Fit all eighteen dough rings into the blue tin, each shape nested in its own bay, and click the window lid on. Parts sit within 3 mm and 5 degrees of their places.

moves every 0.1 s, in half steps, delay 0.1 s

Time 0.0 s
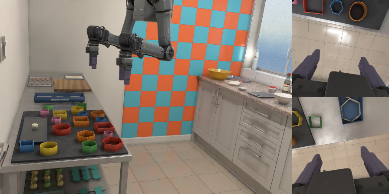C515 R423571667499600501466499594094e463535746 L478576594499600501467499594094e534538663

hold
B500502500
B502507500
B504515500
B506522500
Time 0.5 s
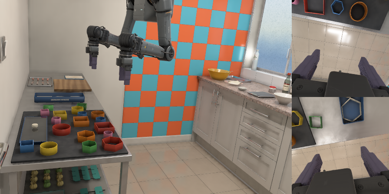C515 R423571665499600501466499594094e463535745 L478576593499600501467499594094e534538661

B507529500
B509536500
B510542500
B512547500
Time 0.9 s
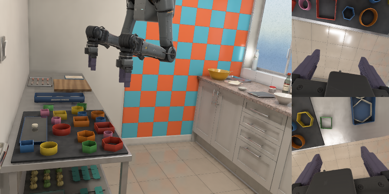C515 R424571651499600501466499594094e464535732 L479576578500600501467499594094e535538649

B513552500
B514556499
B515560499
B516563500
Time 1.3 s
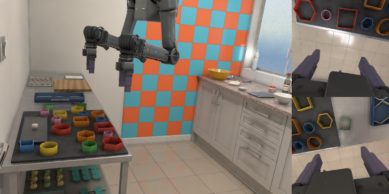C515 R426571626499600500467499594094e466535709 L481576554500600501467499594094e537538625

B516566500
B516567500
B517567500
B517567500
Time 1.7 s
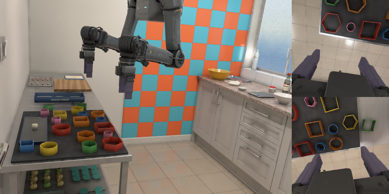C515 R429571596499600500467499594094e469535679 L484576523500600501467499594094e540538595

B517567500
B516565500
B515562499
B515559499
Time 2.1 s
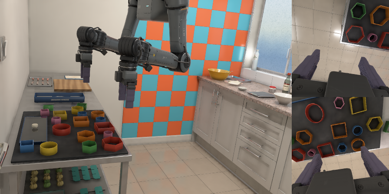C515 R432571566499600500467499594094e472535648 L486576493499600500467499594094e543538565

B514556500
B513551500
B511546500
B510540500
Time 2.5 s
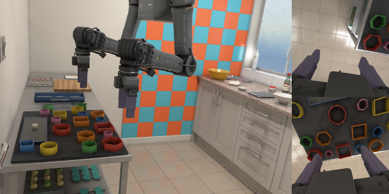C515 R434571541499600500467499594094e474535622 L488576468500600500467499594094e545538539

B509534500
B507528500
B505521500
B503513500
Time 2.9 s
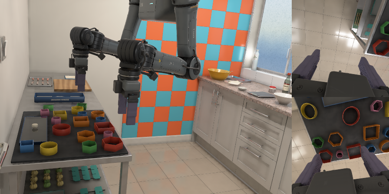C515 R435571526499600500467499594094e475535606 L490576453499600501467499594094e546538523

B501506500
B500501504
B500500515
B500500529
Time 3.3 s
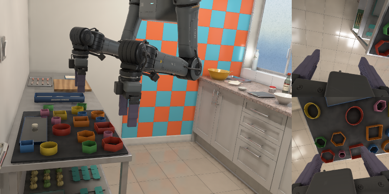C515 R436571523499600501466499594094e476535602 L491576451499600501466499594094e547538519

B500500543
B500500553
B501501562
B501501568
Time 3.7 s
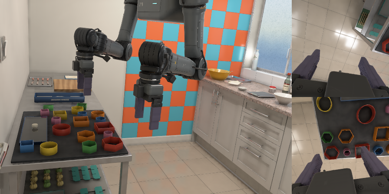C515 R444571512499600500453499588094e472535597 L509576448499600501453499588094e553538523

B500500571
B499500572
B500500571
B500500566
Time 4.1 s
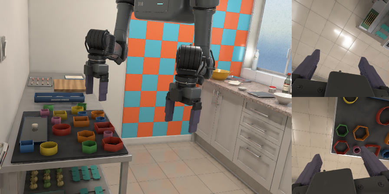C515 R459571496499600500435499576094e468535585 L536576448499600500435499576094e563538531

B500500558
B500500549
B500500538
B500500525
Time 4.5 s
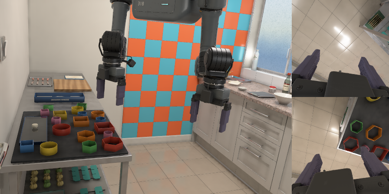C515 R473571486499600500423499563094e467535575 L557576452499600500423499564094e570538539

B500500511
hold
hold
R500504500 L500504500 B500500501
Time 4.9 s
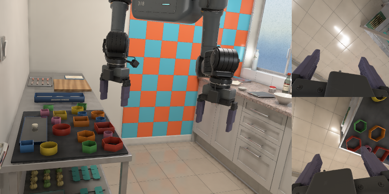C515 R476571485499600500421499561094e466535573 L561576454499600500421499561094e571538542

R500516500e500514500 L500516500e500516500
R500530500e500532500 L500530500e500534500
R500542502e500542500 L500542500e500542500
R500542500e500542500 L500542500e498542502
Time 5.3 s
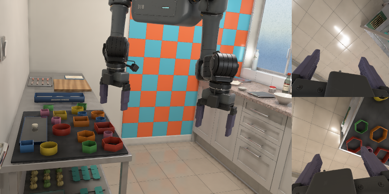C515 R476576485499600500421499561094e467538573 L561581454499600500421499561094e571542542

R500536500e498540498 L500536500e500540500
R500522500e498526498 L500522500e502528498
Re500508500
hold
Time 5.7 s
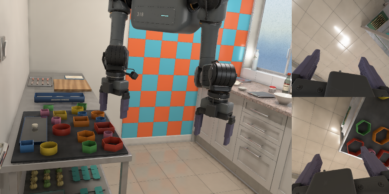C515 R476583485499600500421499561094e466547573 L561588454499600500421499561094e571550542

hold
hold
hold
R498506508500500500460
R496512518500500500460
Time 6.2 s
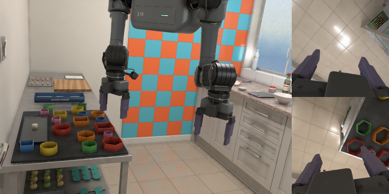C515 R476583485499600500421499561094e466546573 L561588454499600500421499561094e571550542

R495518532500502500460
R494522546500502500460
R491528561
R488534575500502500500
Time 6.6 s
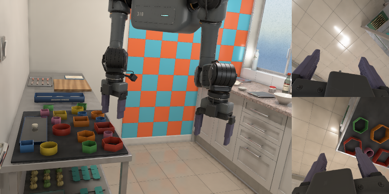C515 R475586492499600500421499562063e465549580 L561588454499600500421499561094e571550542

R486540581
R487542585500504500500
R487546585
R488550583502502500500
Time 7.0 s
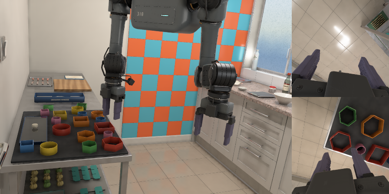C515 R472595509499600499422499563052e463551599 L561588454499600500421499561094e571550542

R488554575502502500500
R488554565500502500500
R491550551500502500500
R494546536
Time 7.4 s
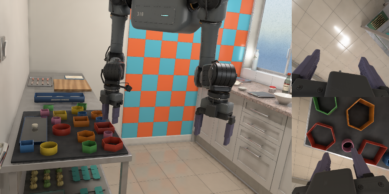C515 R469606526499600500423499564052e463550616 L561588454499600500421499561094e571550542

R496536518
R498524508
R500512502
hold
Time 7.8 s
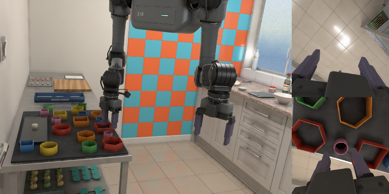C515 R468614531499600500424499565052e465549621 L561588454499600500421499561094e571550542

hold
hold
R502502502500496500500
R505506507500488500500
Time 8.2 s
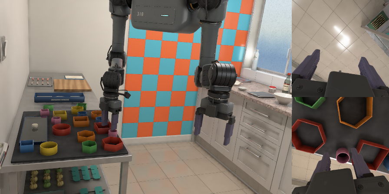C515 R468615531499600500424499565052e465549621 L561588454499600500421499561094e571550542

R509508514500480500500
R513510517500476500500
R515512518498474500500
R513512515498474500500
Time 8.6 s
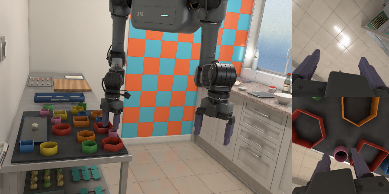C515 R470616534498600500416499554052e465549623 L561588454499600500421499561094e571550542

R510510512500478500500
R507506508500486500500
R505502505500494500500
hold
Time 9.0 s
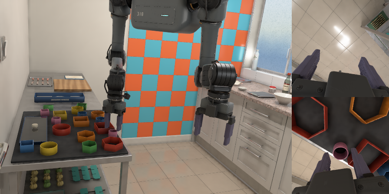C515 R472619536499600499408499540052e464548626 L561588454499600500421499561094e571550542

R500500500
hold
R500500500500498500496
R500504500500492500500
R500506500500484500500
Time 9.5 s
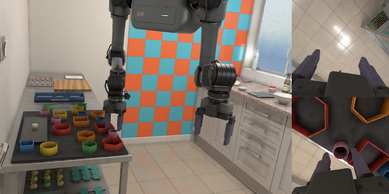C515 R473619537499600499408499538052e464548626 L561588454499600500421499561094e571550542

R500508500500478500506
R500510500500474500500
R500510500500482500500
R500510500500490500500
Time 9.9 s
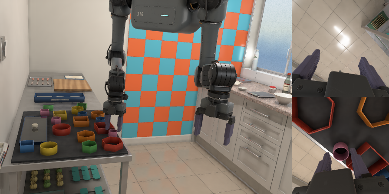C515 R473620537499600499403499523048e463548625 L561588454499600500421499561094e571550542

R500512500
R500512500500498500500
R500510500500498500500
R500510500
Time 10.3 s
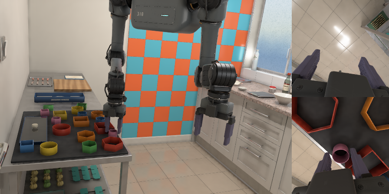C515 R473623537499600499402499518048e463548625 L561588454499600500421499561094e571550542

hold
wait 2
R500500500500500500497
hold
hold
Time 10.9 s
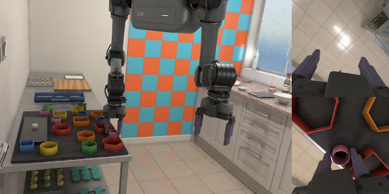C515 R473624537499600499402499518048e463548625 L561588454499600500421499561094e571550542

hold
R500500500500500500497
hold
R500500500500500500497
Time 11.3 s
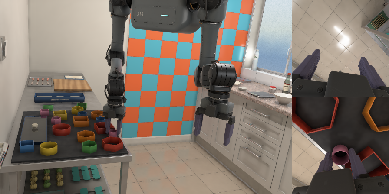C515 R473624537499600499402499518042e463548625 L561588454499600500421499561094e571550542

hold
R500500500500500500497
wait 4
Re491502496
Re483502492
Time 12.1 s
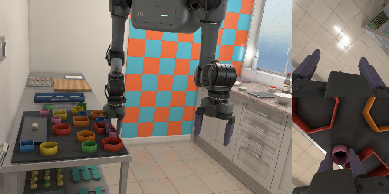C515 R473624537499600499402499518040e463548625 L561588454499600500421499561094e571550542

R498500500e482502490
Re484502488
Re485502486
Re483502484
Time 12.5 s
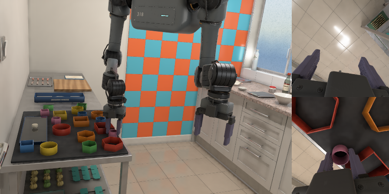C515 R473624537499600499402499518040e459549623 L561588454499600500421499561094e571550542

Re482502482
Re480500479
Re477500476
Re473500474
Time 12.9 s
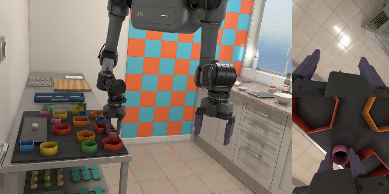C515 R473624537499600499402499518040e454549619 L561588454499600500421499561094e571550542

Re470498471
Re466496468
Re462494467
Re457492464
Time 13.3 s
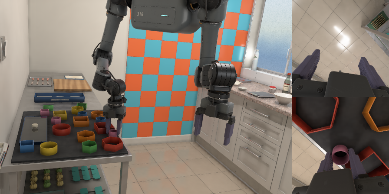C515 R473624537498600499402499518040e446548613 L561588454499600500421499561094e571550542

Re453488461
Re452484459
Re450482456
Re449478452
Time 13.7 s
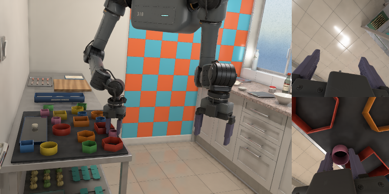C515 R473624537498600499402499518040e435546605 L561588454499600500421499561094e571550542

Re450474450
Re452470449
Re456468449
R500498500e463470453
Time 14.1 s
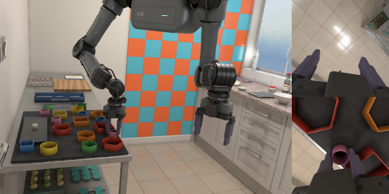C515 R473624537498600499402499518040e424540594 L561588454499600500421499561094e571550542

R500488500e479482473
R500474500
R500462500
R498456502e487488485
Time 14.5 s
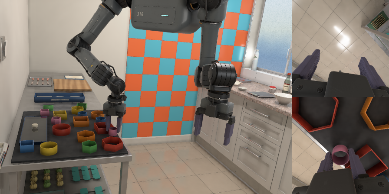C515 R472620537499600499402499518040e419536588 L561588454499600500421499561094e571550542

R489458514500504500500e470476485
R475464531502508500500e460472506
R459474555502512500500e456474542
R448482568500516500500e453472574
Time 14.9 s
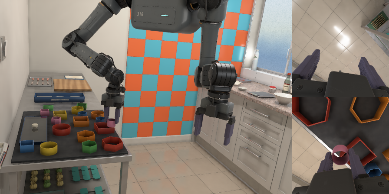C515 R469611542499600499402499522040e414532587 L561588454499600500421499561094e571550542

R442488577500516500500e454466590
R440490577500518500500e456456597
R442492577500518498500e460448600
R442492579500518498500e466440599
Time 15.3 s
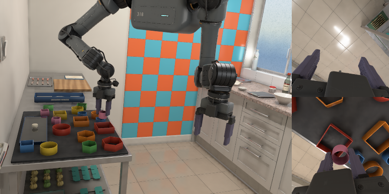C515 R456609559499600499406499535040e403524605 L561588454499600500421499561094e571550542

R439494581500518500500e472432598
R440494579500518500500
R442494579500518500500
R442496579500518500500
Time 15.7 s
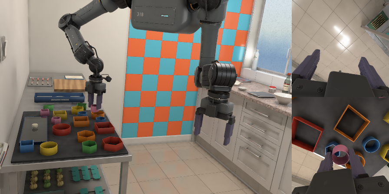C515 R442607576499600500412499548040e397509627 L561588454499600500421499561094e571550542

R442498579500518500500
R440498579500518500500
R440498579500518500500
R440498579500518500500
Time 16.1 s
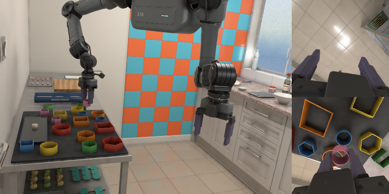C515 R429607594499600500420499560040e396491643 L561588454499600500421499561094e571550542

R440500579498518500500
R440500579498518500500
R440500579500518500500
R440500579500518500500
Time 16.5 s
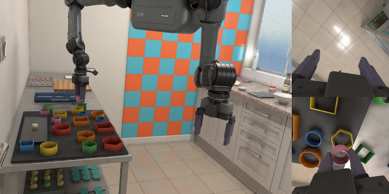C515 R415607612499600500429499570040e397476651 L561588454499600500421499561094e571550542

R441502581500518500500
R441504581500518500500
R439504581500518500500
R437504580500518500500
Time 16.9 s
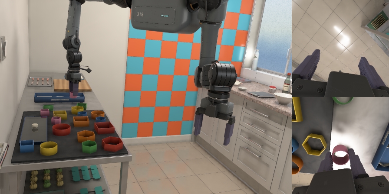C515 R402607630499600500439499580040e399467654 L561588454499600500421499561094e571550542

R440504579500518500500
R442504579502518502500
R442508577502518502500
R442512577500518500500
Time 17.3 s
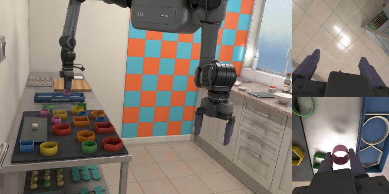C515 R388608648498600501451499587040e399464655 L561588454499600500421499561094e571550542

R445514574500518500500
R450514569500516500500
R459516555500512500500
R468518542500510500500
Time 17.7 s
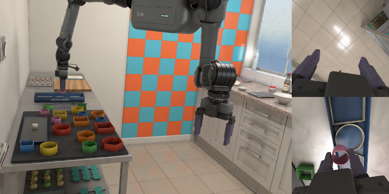C515 R376611663499600500463499593040e399469654 L561588454499600500421499561094e571550542

R480518524
R491514512502502500500
R497508505502502502500
hold
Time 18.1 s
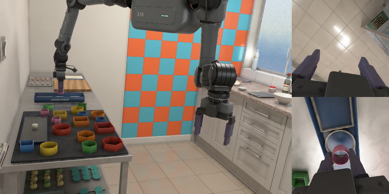C515 R373615668499600501466499594040e399475654 L561588454499600500421499561094e571550542

hold
hold
R498506498
R497514497
R497522497500500498500
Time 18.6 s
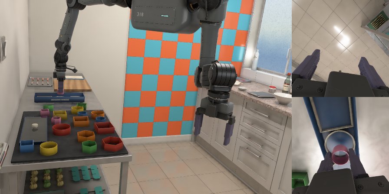C515 R373615668498600501467499594040e399475654 L561588454499600500421499561094e571550542

R496524499
R498528498
R500528500
R500522500
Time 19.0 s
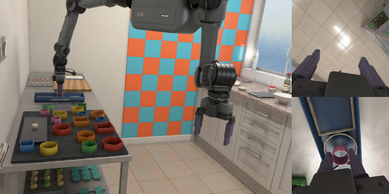C515 R372621668499600501467499594040e399481652 L561588454499600500421499561094e571550542

R500514500
R500506500
R500502500
hold
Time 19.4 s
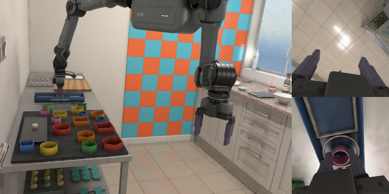C515 R372624668499600501467499594040e399485652 L561588454499600500421499561094e571550542

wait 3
R500500502
hold
hold
R502500500498500500500
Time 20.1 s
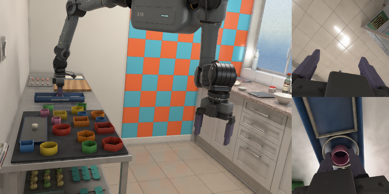C515 R372624668499600501467499594040e399485652 L561588454499600500421499561094e571550542

hold
hold
hold
R500502500
hold
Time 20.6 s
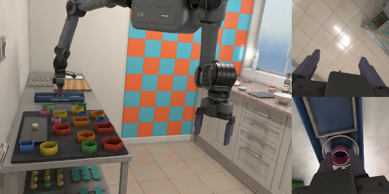C515 R372625668499600500467500594040e400485652 L561588454499600500421499561094e571550542

R502502500
R500502500
R500504500
R500500500
R502500500
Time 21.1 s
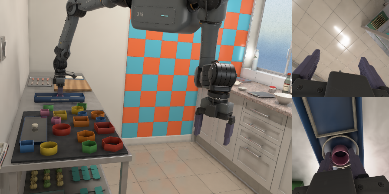C515 R372625668499600500467500594040e400486652 L561588454499600500421499561094e571550542

hold
R500500500
hold
hold
R500500500500500500511
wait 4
